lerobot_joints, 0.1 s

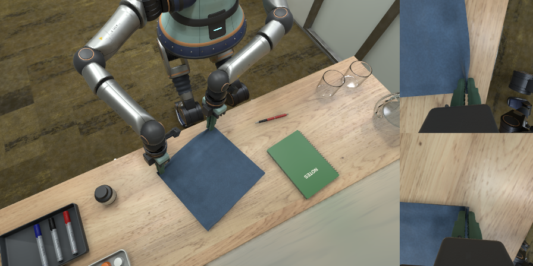R joints 91 58 -103 80 84 -75 99, 513 -413 746, 10 -11 -99, -96 -25 -7, 4. L joints 88 -18 -100 57 89 -71 1, 440 -180 746, 11 -16 -98, -96 -27 -6, 4. Torso joints 201. Camera 828 -391 1592, -40 17 -90, 44 90 -2
{"right_j1.pos": 91.3, "right_j2.pos": 57.8, "right_j3.pos": -103.2, "right_j4.pos": 79.6, "right_j5.pos": 84.4, "right_j6.pos": -75.5, "right_j7.pos": 98.9, "right_grip.pos": 5, "left_j1.pos": 87.7, "left_j2.pos": -18.0, "left_j3.pos": -100.0, "left_j4.pos": 57.1, "left_j5.pos": 89.4, "left_j6.pos": -70.8, "left_j7.pos": 1.4, "left_grip.pos": 5, "t1.pos": 201.3}

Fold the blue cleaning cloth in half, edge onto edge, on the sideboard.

{"right_j1.pos": 93.2, "right_j2.pos": 56.9, "right_j3.pos": -102.7, "right_j4.pos": 80.3, "right_j5.pos": 82.8, "right_j6.pos": -77.7, "right_j7.pos": 98.9, "right_grip.pos": 0, "left_j1.pos": 89.3, "left_j2.pos": -16.0, "left_j3.pos": -98.3, "left_j4.pos": 59.1, "left_j5.pos": 89.5, "left_j6.pos": -71.0, "left_j7.pos": 2.4, "left_grip.pos": 0, "t1.pos": 201.2}
